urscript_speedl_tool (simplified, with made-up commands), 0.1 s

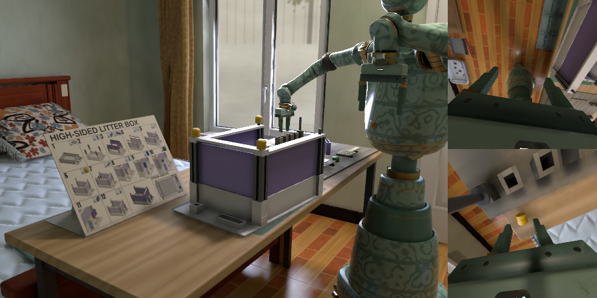R 338 426 2248, 0 100 -1, -77 0 -64, 44. L 434 154 1127, 0 100 0, -74 0 67, 95. Base. Camera 1265, 0 23 97, 100 0 0

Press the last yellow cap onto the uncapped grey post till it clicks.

right: speedl(in_tool([-0.004, -0.002, 0.087, 0.00, 0.00, 0.00]), a=5)
right: rq_move(156)
left: speedl(in_tool([0.000, 0.000, 0.000, 0.00, 0.00, 0.00]), a=5)
left: rq_move(35)
set_base([0.000, 0.000, 0.00])
